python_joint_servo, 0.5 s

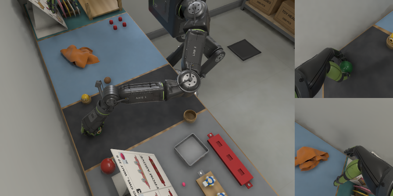R joints 76 45 -45 104 -122 101 -138, 531 -234 238, 0 0 -100, 100 0 0, 96, tips 15 -12 123, 21 106 124, 4 106 125, -13 107 122, -28 104 102. L joints 62 51 -60 75 56 -58 25, 622 368 23, 0 0 -100, -100 -4 0, 39, tips 15 -19 124, 24 -72 125, 6 -74 125, -10 -40 63, -21 -39 56. Torso joints 330. Base. Camera 589 827 851, -25 -50 -83, -89 45 -1
right.servo_j([1.318, 0.779, -0.784, 1.824, -2.135, 1.762, -2.401])
right.gripper.move(0.096)
right.move_thumb(0.015, -0.012, 0.123)
right.move_index(0.021, 0.106, 0.124)
right.move_middle(0.004, 0.106, 0.125)
right.move_ring(-0.013, 0.107, 0.122)
right.move_little(-0.028, 0.104, 0.102)
left.servo_j([1.074, 0.893, -1.048, 1.311, 0.982, -1.011, 0.441])
left.gripper.move(0.039)
left.move_thumb(0.015, -0.019, 0.124)
left.move_index(0.024, -0.072, 0.125)
left.move_middle(0.006, -0.074, 0.125)
left.move_ring(-0.010, -0.040, 0.063)
left.move_little(-0.021, -0.039, 0.056)
torso.move(0.330)
base.move(0.000, 0.000, 0.000)

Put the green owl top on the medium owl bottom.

left.servo_j([1.102, 0.895, -1.037, 1.323, 0.992, -1.050, 0.436])
left.gripper.move(0.024)
left.move_thumb(0.017, -0.039, 0.120)
left.move_index(0.023, -0.062, 0.123)
left.move_middle(0.006, -0.064, 0.122)
left.move_ring(-0.010, -0.041, 0.058)
left.move_little(-0.021, -0.040, 0.053)
